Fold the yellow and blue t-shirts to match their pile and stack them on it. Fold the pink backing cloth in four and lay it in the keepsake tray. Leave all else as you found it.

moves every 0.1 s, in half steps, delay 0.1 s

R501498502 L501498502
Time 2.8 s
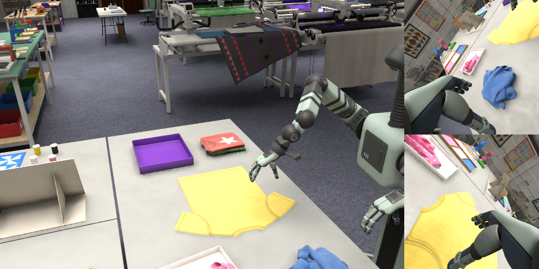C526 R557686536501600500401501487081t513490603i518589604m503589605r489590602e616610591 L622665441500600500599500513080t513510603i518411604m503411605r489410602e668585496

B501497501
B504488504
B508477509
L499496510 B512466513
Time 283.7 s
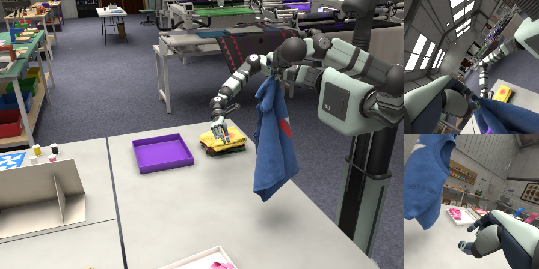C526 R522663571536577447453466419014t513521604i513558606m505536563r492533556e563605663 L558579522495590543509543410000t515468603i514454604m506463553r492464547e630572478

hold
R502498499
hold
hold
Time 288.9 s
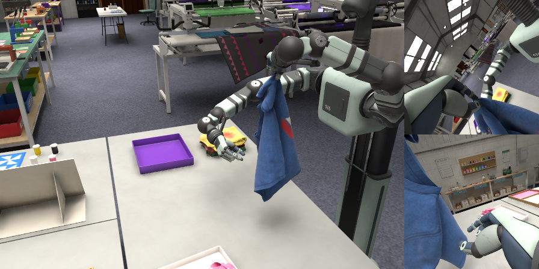C526 R534659531587543474471501404014t513521604i513558606m505536563r492533556e557622613 L559579521498591542506542410000t515468603i514454604m506463553r492464547e628571481

R505498504
hold
hold
hold
hold
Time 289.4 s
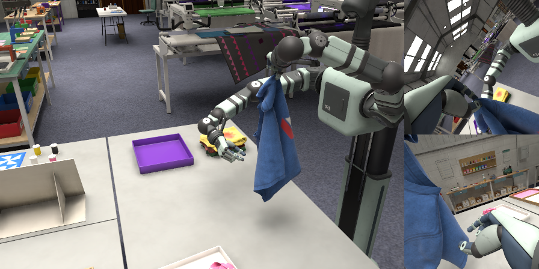C526 R534660531587542474471500404014t513521604i513558606m505536563r492533556e558623612 L559579522498591542506542410000t515468603i514454604m506463553r492464547e628571481

hold
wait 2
R517496499t500499500i500501500
R531496493
R533498495t500498500i500502500
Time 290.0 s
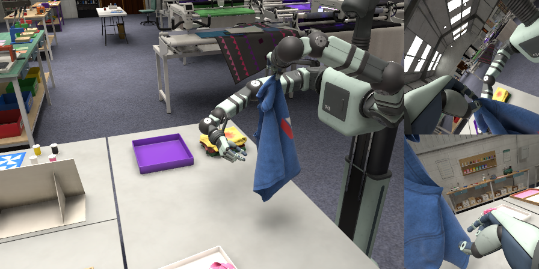C526 R536659530587542474471500404014t513521604i513558606m505536563r492533556e557622613 L558579521498591542506542410000t515468603i514454604m506463553r492464547e628571481

R532498499
R529498502
R527500506
R527500508
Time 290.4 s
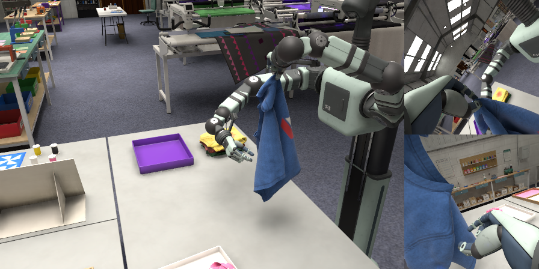C526 R542659530587542474471500404016t512519604i513560606m505536563r492533556e556619619 L559579522497591542506542410000t515468603i514454604m506463553r492464547e628571481

R527498508
R529498509500498500500
R528498511 L503498503
R528498511
